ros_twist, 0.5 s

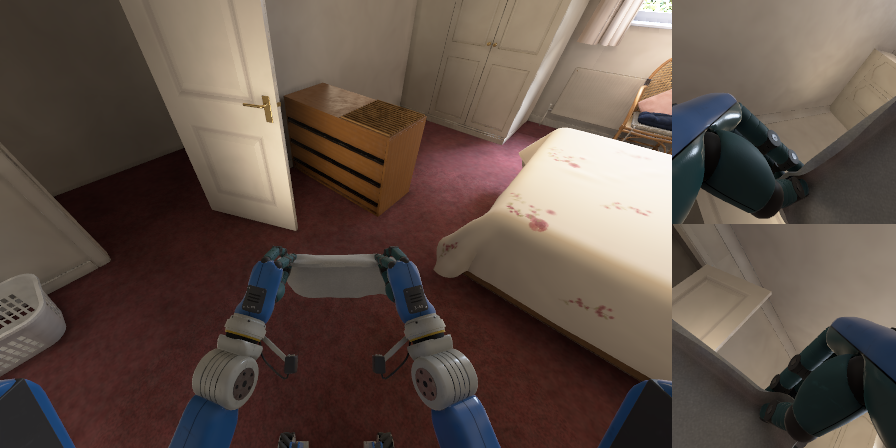R 460 -91 1076, 90 24 -37, 36 10 93, 0, tips 16 33 124, 21 46 124, 4 44 125. L 460 95 1076, 90 -24 -37, -36 9 -93, 0, tips 16 -33 124, 22 -47 124, 4 -45 124. Base. Head 0 45. Camera 132 0 1500, 71 0 -71, 0 -100 0

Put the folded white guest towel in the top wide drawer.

right_twist: {linear: {x: 0.001, y: 0.000, z: 0.000}, angular: {x: 0.00, y: 0.00, z: 0.00}}
right_gripper: {position: 0.000}
right_thumb: {thumb_x: 0.000, thumb_y: 0.000, thumb_z: 0.000}
right_index: {index_x: 0.000, index_y: 0.000, index_z: 0.000}
right_middle: {middle_x: 0.000, middle_y: 0.000, middle_z: 0.000}
left_twist: {linear: {x: 0.001, y: 0.000, z: 0.000}, angular: {x: 0.00, y: 0.00, z: 0.00}}
left_gripper: {position: 0.000}
left_thumb: {thumb_x: 0.000, thumb_y: 0.000, thumb_z: 0.000}
left_index: {index_x: 0.000, index_y: 0.000, index_z: 0.000}
left_middle: {middle_x: 0.000, middle_y: 0.000, middle_z: 0.000}
cmd_vel: {linear: {x: 0.325, y: 0.022}, angular: {z: 0.015}}
head: {pan: 0.00, tilt: 0.00}
